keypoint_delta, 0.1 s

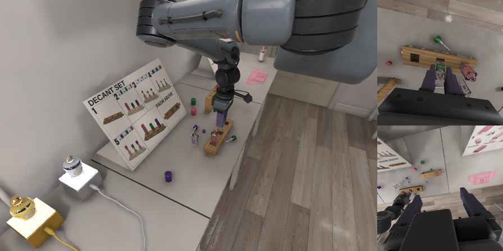R 146 183 1033, 0 100 0, 46 0 89, 94. L 139 549 687, 0 100 0, -46 0 -89, 24. Camera 1440, 0 64 77, 100 0 0

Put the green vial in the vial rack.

L500507498502501506497501497
